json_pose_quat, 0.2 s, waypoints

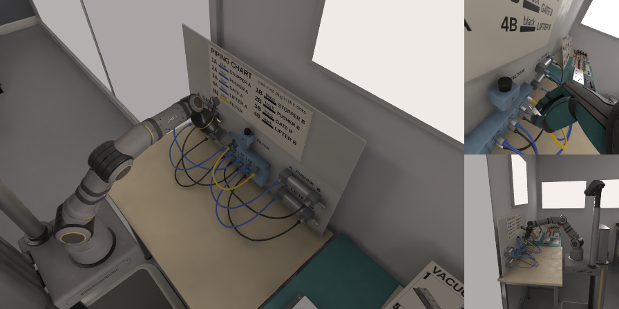R 602 -64 232, 40 9 -91, 3 -100 -9, 8, tips 13 29 104, 18 50 105, 3 49 105. Base. Camera 108 -642 1058, 43 50 -75, 76 -65 1
{"arm": {"position": [0.602, -0.064, 0.232], "rotation": [0.046, -0.978, -0.005, -0.205], "gripper": 0.008, "thumb": [0.013, 0.029, 0.104], "index": [0.018, 0.050, 0.105], "middle": [0.003, 0.049, 0.105]}, "base": [0.000, 0.000, 0.000]}

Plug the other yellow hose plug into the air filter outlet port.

{"arm": {"position": [0.618, -0.066, 0.225], "rotation": [0.044, -0.977, 0.007, -0.210], "gripper": 0.000, "thumb": [0.015, 0.051, 0.094], "index": [0.017, 0.036, 0.100], "middle": [0.004, 0.040, 0.100]}}
